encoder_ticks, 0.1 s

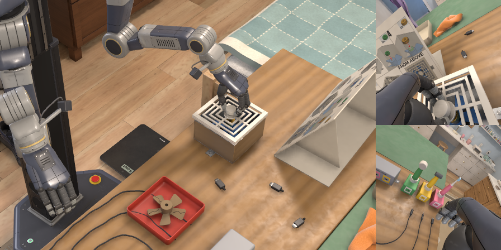R joints 33 23 7 124 13 -112 -14, 386 -355 304, 0 0 -100, 96 -29 0, 62, tips 14 8 125, 21 85 125, 4 86 125, -12 86 122, -28 88 109. L joints 23 2 -16 106 -1 -71 4, 468 265 129, 1 -3 -100, -98 -17 -1, 23, tips 15 -27 124, 24 -67 125, 6 -65 125, -10 -43 56, -22 -41 51. Torso joints 703. Base. Camera 1098 -906 1465, -38 57 -73, 82 58 2
2421,2306,2133,3459,2196,774,1884,62,14,8,125,21,85,125,4,86,125,-12,86,122,-28,88,109,2306,2075,1862,3257,2035,1243,2096,23,15,-27,124,24,-67,125,6,-65,125,-10,-43,56,-22,-41,51,703,0,0,2048

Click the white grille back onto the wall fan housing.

2421,2306,2133,3458,2197,774,1883,62,15,8,125,21,86,125,4,86,125,-12,86,122,-28,88,109,2307,2069,1863,3251,2032,1257,2094,9,17,-51,116,22,-54,122,6,-55,121,-10,-42,56,-21,-41,51,704,0,0,2048
